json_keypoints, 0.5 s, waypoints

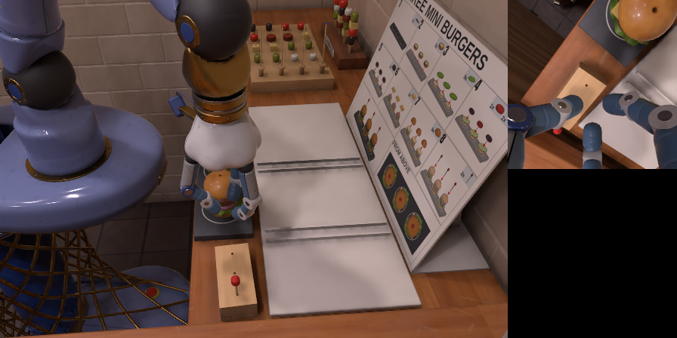R 411 -209 1027, 0 1 -100, 94 33 0, 22, tips 0 -18 146, 17 10 147, -16 9 146. Base. Camera 494 -612 1435, -9 76 -65, 99 10 -2
{"arm": {"points": [411.2, -210.2, 1147.0, 391.4, -215.9, 1027.0, 430.8, -202.1, 1027.1], "thumb": [0.0, -18.3, 146.1], "index": [17.0, 9.6, 147.0], "middle": [-16.2, 9.5, 146.4]}, "base": [0.0, 0.0, 0.000]}

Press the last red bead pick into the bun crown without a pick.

{"arm": {"points": [428.6, -289.7, 1121.6, 409.3, -296.5, 1001.5, 449.0, -282.6, 1001.7], "thumb": [0.0, -18.4, 146.1], "index": [17.0, 9.7, 147.0], "middle": [-16.7, 9.7, 146.4]}}
